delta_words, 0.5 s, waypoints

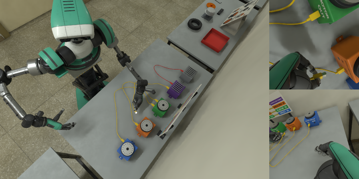R -350 1017 266, 47 57 68, 65 29 -70, 96, tips 15 -12 123, 21 106 124, 4 106 125, -13 107 122, -28 104 102. L 103 1133 368, -42 30 -86, -29 -94 -18, 1, tips 17 -36 124, 16 -59 125, 6 -45 62, -10 -43 56, -22 -41 51. Base. Camera 1207, 8 90 43, 100 -9 0

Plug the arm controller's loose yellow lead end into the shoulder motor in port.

R right 0 tipaway 0t500500500 L right 16 down 21 near 35 tipnear 8 ccw 17 tipleft 12 close 1t502484495i502515494m501501501r500500500l501502502 B500500500
